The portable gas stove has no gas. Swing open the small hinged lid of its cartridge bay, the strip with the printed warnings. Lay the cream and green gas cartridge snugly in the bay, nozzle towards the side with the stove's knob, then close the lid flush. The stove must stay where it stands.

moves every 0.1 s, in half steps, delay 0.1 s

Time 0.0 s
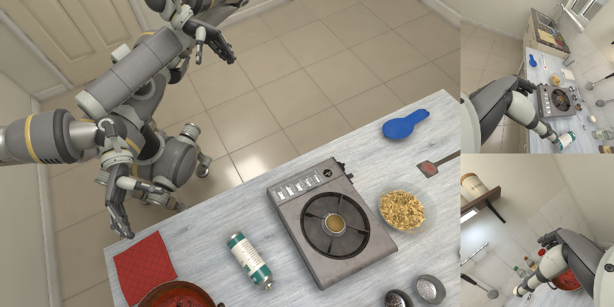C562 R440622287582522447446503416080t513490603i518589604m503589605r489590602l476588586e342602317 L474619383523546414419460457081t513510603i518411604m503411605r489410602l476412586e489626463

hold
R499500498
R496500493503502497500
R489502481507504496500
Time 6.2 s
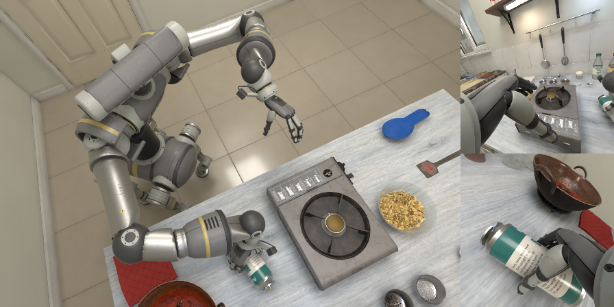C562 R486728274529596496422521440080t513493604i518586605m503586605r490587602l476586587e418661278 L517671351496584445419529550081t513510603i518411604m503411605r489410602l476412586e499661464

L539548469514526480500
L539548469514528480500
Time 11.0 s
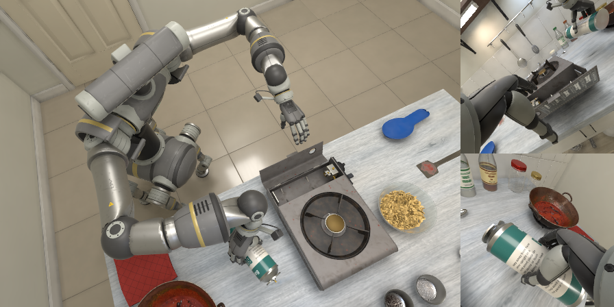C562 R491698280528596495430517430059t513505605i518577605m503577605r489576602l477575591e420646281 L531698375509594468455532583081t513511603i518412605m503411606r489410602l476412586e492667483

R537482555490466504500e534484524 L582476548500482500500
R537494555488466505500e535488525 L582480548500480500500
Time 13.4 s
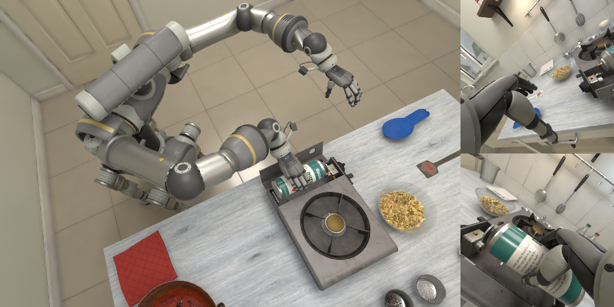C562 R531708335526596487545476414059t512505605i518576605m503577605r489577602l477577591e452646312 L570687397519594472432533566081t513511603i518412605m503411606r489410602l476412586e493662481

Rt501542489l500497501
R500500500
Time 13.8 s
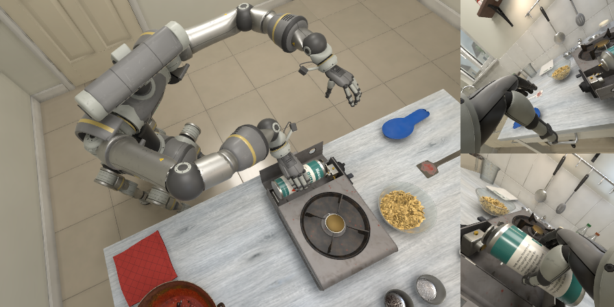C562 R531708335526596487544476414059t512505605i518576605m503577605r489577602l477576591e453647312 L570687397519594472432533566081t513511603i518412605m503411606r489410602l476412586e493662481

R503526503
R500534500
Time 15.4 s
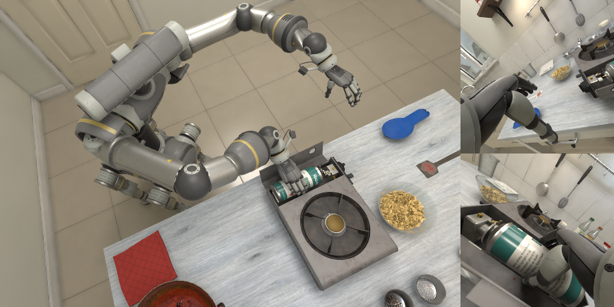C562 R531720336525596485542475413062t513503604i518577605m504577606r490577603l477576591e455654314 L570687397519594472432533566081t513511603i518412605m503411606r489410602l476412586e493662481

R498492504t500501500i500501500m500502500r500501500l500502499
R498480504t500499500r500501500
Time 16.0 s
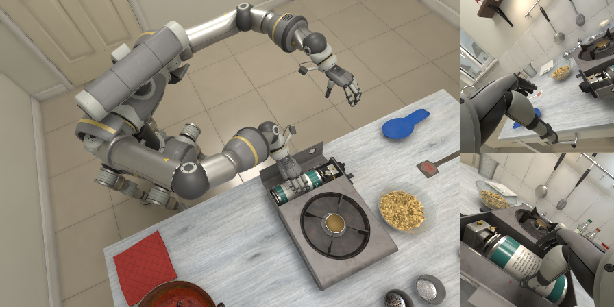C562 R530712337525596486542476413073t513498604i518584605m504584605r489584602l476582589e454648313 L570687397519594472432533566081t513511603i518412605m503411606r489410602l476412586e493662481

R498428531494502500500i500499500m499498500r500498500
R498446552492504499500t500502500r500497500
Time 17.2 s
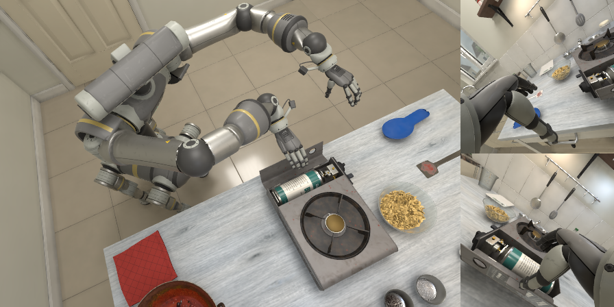C562 R531701351526594477539468414070t513498604i518581605m503581605r490581602l476582589e459644326 L570687397519594472432533566081t513511603i518412605m503411606r489410602l476412586e493662481

R504540502t500493499i500507499m500507500r500507500l500505497
R506530489t500493499i500507499m500508500r500507500l500506497
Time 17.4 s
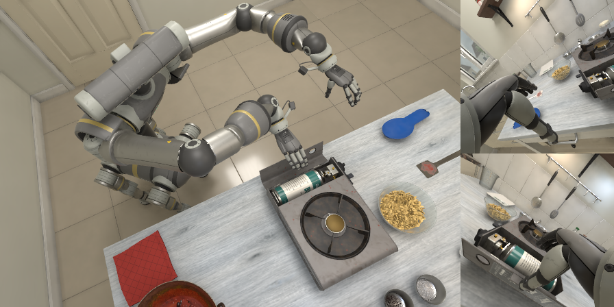C562 R531705352526594477539468414075t513496604i518584605m503583605r489584602l476582589e460647327 L570687397518594472432533566081t513511603i518412605m503411606r489410602l476412586e493662481

R512518471m500505500r500505500
R517508459
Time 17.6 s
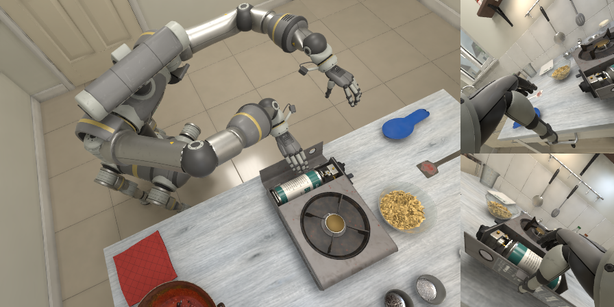C562 R532708351526594477539468414080t513490603i518589604m503588605r489589602l477585587e460648326 L570687396518594472432533566081t513511603i518412605m503411606r489410602l476412586e493662481

R520490453
R520478450
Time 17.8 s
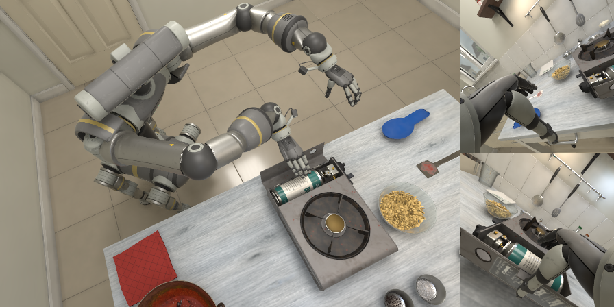C562 R534708346526594477539468414080t513487602i518589604m503589605r489590602l476588586e459648324 L570687397519594472432533566081t513511603i518412605m503411606r489410602l476412586e493662481

R523474448t500503501
R523482445
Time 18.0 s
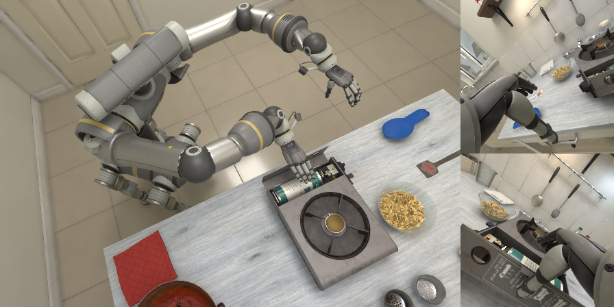C562 R536705341526594477539468414080t513488603i518589604m503589605r489590602l476588586e458647321 L570687397518594472432533566081t513511603i518412605m503411606r489410602l476412586e493662481

R525496444
R526506445
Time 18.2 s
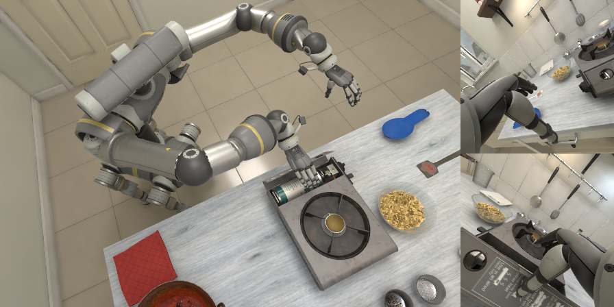C562 R538704335526594477539468414080t513489603i518589604m503589605r489590602l476588586e457647319 L570687397519594472432533566081t513511603i518412605m503411606r489410602l476412586e493662481

R523516451
R520522456
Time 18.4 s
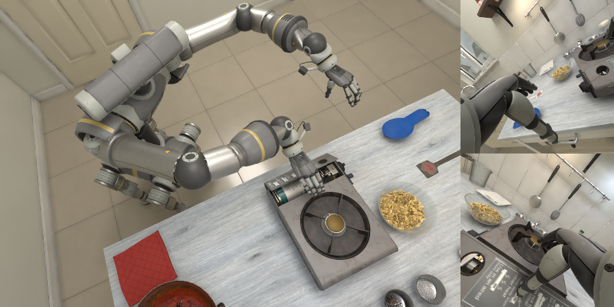C562 R541705329526594477539468414080t513490603i518589604m503589605r489590602l476588586e456649318 L570687397518594472432533566081t513511603i518412605m503411606r489410602l476412586e493662481

R515524466t500499500
R512524474
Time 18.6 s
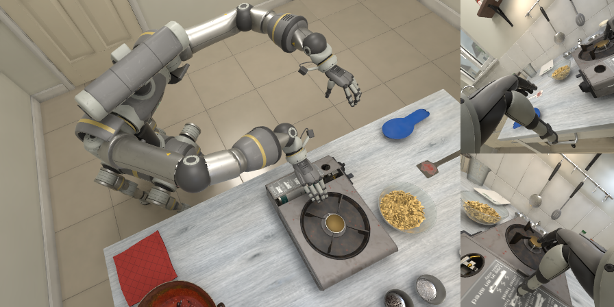C562 R543708324526594477539468414080t513490603i518589604m503589605r489590602l476588586e456651317 L570687397519594472432533566081t513511603i518412605m503411606r489410602l476412586e493662481

R508520482
R504516489
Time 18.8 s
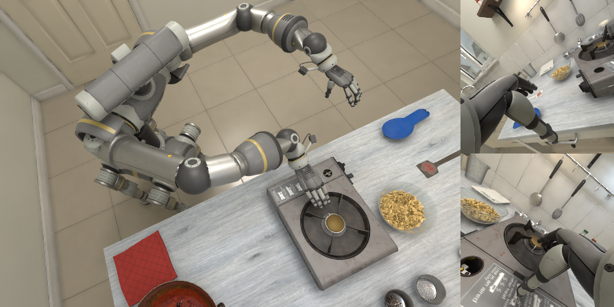C562 R544710322526594477539468414080t513489603i518589604m503589605r489590602l476588586e456653317 L570687397519594472432533566081t513511603i518412605m503411606r489410602l476412586e493662481

R502510496
hold
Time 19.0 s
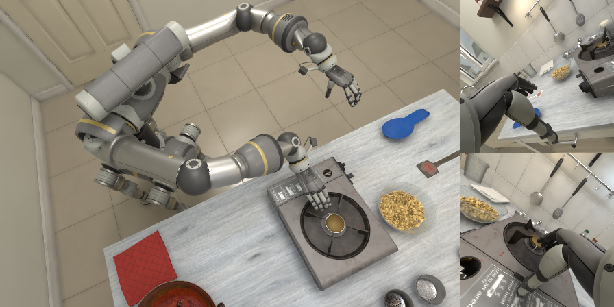C562 R545711321526594477539468414080t513488603i518589604m503589605r489590602l476588586e456653317 L570687397519594472432533566081t513511603i518412605m503411606r489410602l476412586e493662481

R500506500t500502501
hold
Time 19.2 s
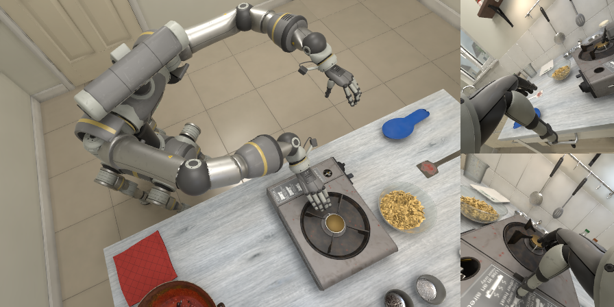C562 R545711321526594477539468414080t513488603i518589604m503589605r489590602l476588586e456653317 L570687397519594472432533566081t513511603i518412605m503411606r489410602l476412586e493662481

R500502500
R500482500
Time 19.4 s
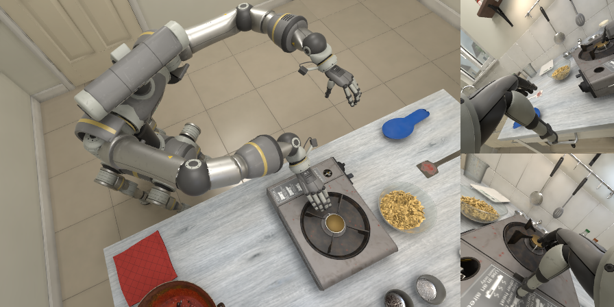C562 R545711321526594477539468414080t513488603i518589604m503589605r489590602l476588586e456653317 L570687397518594472432533566081t513511603i518412605m503411606r489410602l476412586e493662481

R497454503t500503501e496466501
R483430514t500501500
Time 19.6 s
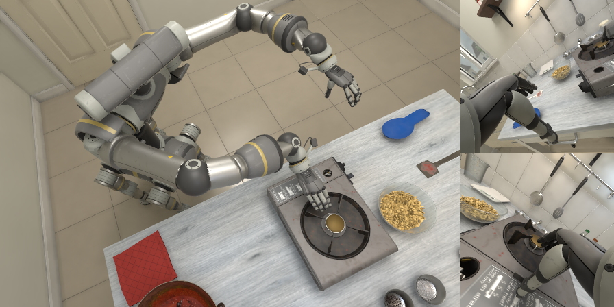C562 R545709321525594477539468414080t513490603i518589604m503589605r489590602l476588586e456650316 L570688396518594472432533566081t513511603i518412605m503411606r489410602l476412586e493662481

R467420529
R449428539t500499500
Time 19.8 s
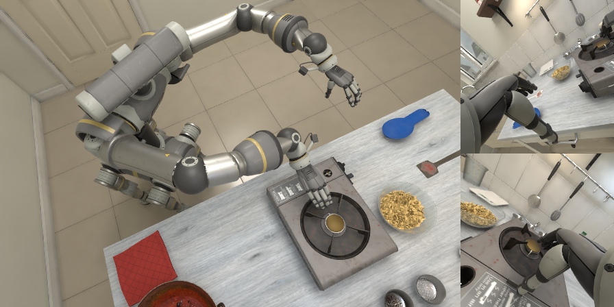C562 R542700323526594477539468414080t513491604i518589604m503589605r489590602l476588586e454644315 L570687397519594472432533566081t513511603i518412605m503411606r489410602l476412586e493662481

R442438546
R442446546
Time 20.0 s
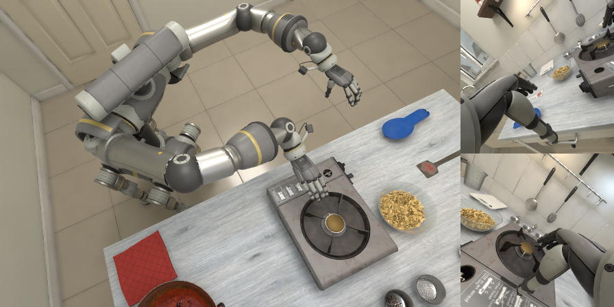C562 R537693327526594477539468414080t513490603i518589604m503589605r489590602l476588586e451638314 L570687397519594472432533566081t513511603i518412605m503411606r489410602l476412586e493662481

R448452540
R461464529
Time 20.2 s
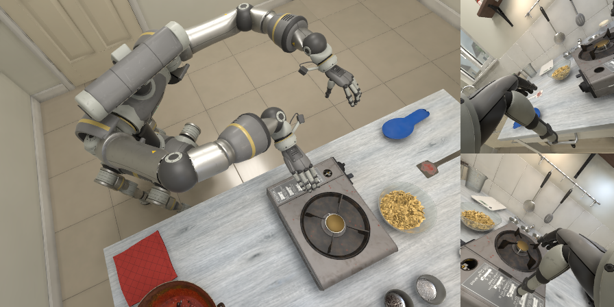C562 R530687332526594476539467414080t513489603i518589604m503589605r489590602l476588586e449634313 L570687397518594472432533566081t513511603i518412605m503411606r489410602l476412586e493662481

R475476520
R488490511
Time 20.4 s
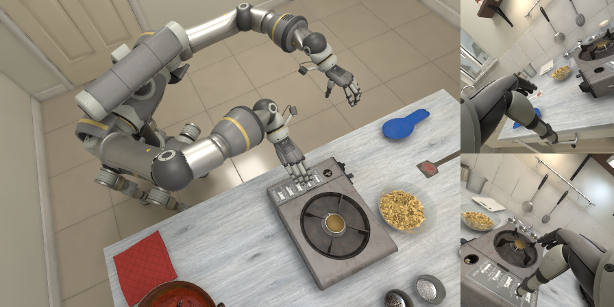C562 R527684335526594477539467414080t513489603i518589604m503589605r489590602l476588586e448632313 L570687397519594472432533566081t513511603i518412605m503411606r489410602l476412586e493662481

hold
hold
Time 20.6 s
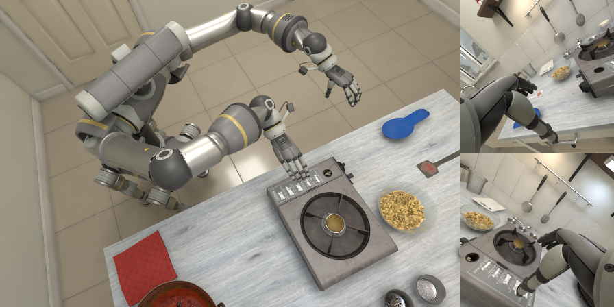C562 R526683336526594477539468414080t513490603i518589604m503589605r489590602l476588586e448632314 L570687397518594472432533566081t513511603i518412605m503411606r489410602l476412586e493662481

hold
hold
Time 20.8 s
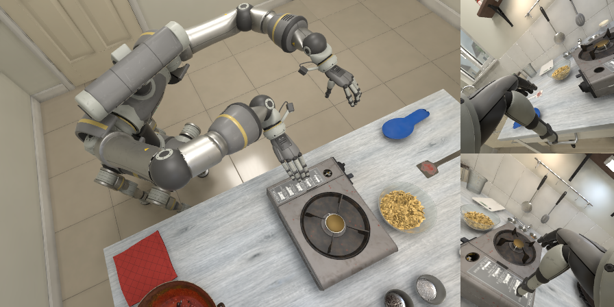C562 R526683336526594477539468414080t513490603i518589604m503589605r489590602l476588586e448632314 L570687397518594472432533566081t513511603i518412605m503411606r489410602l476412586e493662481

hold
R500500500
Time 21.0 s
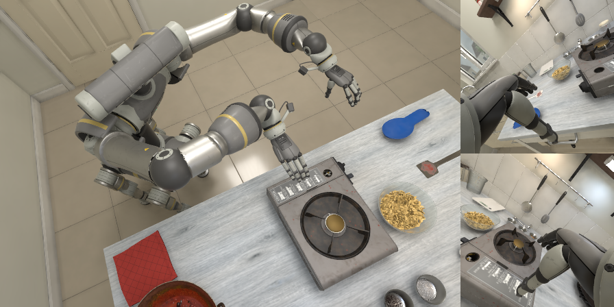C562 R526683336526594477539468414080t513490603i518589604m503589605r489590602l476588586e448632314 L570687397519594472432533566081t513511603i518412605m503411606r489410602l476412586e493662481

hold
hold
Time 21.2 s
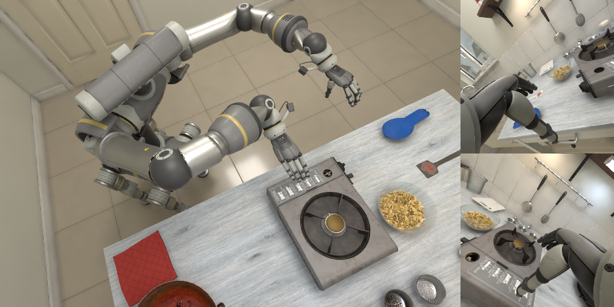C562 R526683336526594477539468414080t513490603i518589604m503589605r489590602l476588586e448632314 L570687397519594472432533566081t513511603i518412605m503411606r489410602l476412586e493662481

hold
hold
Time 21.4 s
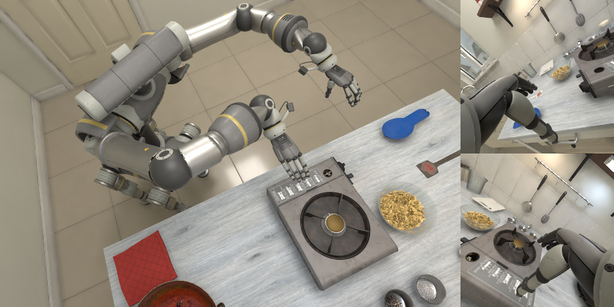C562 R526683336526594477539468414080t513490603i518589604m503589605r489590602l476588586e448632314 L570687397519594472432533566081t513511603i518412605m503411606r489410602l476412586e493662481

hold
hold
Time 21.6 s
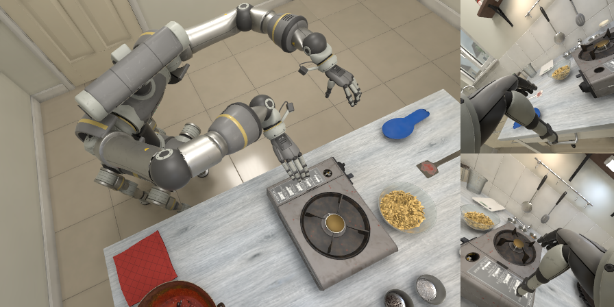C562 R526683336526594477539468414080t513490603i518589604m503589605r489590602l476588586e448632314 L570687397519594472432533566081t513511603i518412605m503411606r489410602l476412586e493662481

hold
hold
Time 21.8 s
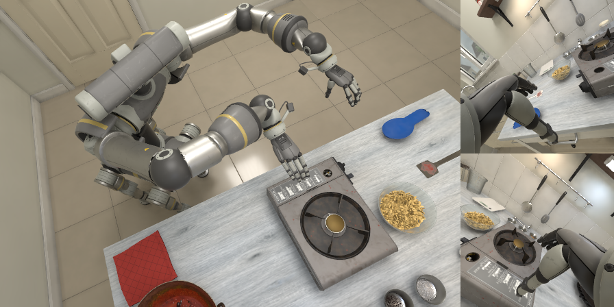C562 R526683336526594477539468414080t513490603i518589604m503589605r489590602l476588586e448632314 L570687397519594472432533566081t513511603i518412605m503411606r489410602l476412586e493662481

hold
